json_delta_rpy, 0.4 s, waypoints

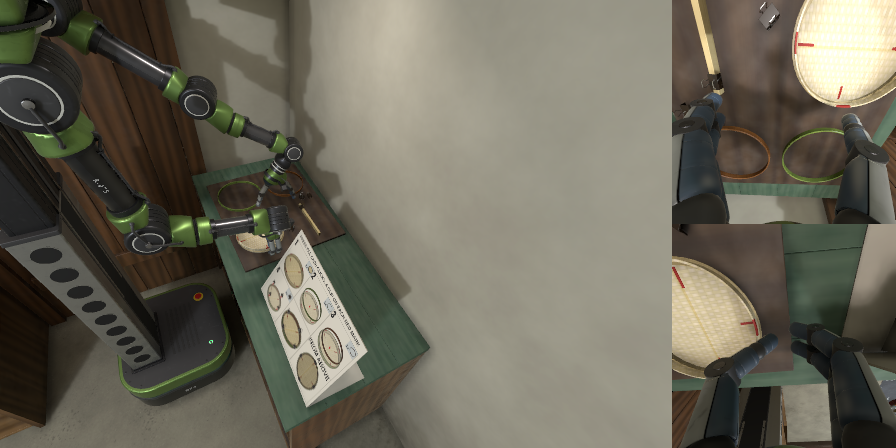R 474 -177 81, 0 0 -100, 2 -100 0, 12, tips 0 -15 145, 12 14 146, -12 14 146. L 571 31 113, -1 0 -100, -100 0 1, 126, tips 0 75 145, 12 -74 147, -12 -74 147. Base. Camera 253 -890 1035, 38 56 -74, 88 -47 10

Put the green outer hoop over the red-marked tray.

{"right": {"position": {"x": -2.4, "y": 0.1, "z": 1.6}, "rotation": {"roll": -0.1, "pitch": -0.2, "yaw": 0.0}, "thumb": {"thumb_x": 0.0, "thumb_y": -0.9, "thumb_z": 0.9}, "index": {"index_x": 0.0, "index_y": 0.9, "index_z": 0.4}, "middle": {"middle_x": 0.0, "middle_y": 0.9, "middle_z": 0.4}}, "left": {"position": {"x": -4.3, "y": 0.7, "z": 2.7}, "rotation": {"roll": -0.1, "pitch": -0.2, "yaw": 0.0}}, "base": {"forward": -1.2, "left": -0.5, "turn_left": 0.1}}
